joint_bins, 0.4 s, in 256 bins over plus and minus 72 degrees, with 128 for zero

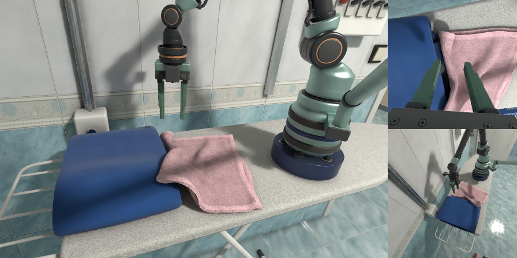R joints -21 17 118 46 -98, 345 132 991, 0 0 -100, -87 -49 0, 42. Camera 69 610 1244, 36 -81 -47, -90 -43 5

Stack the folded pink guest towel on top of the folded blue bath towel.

133 132 127 125 109 133
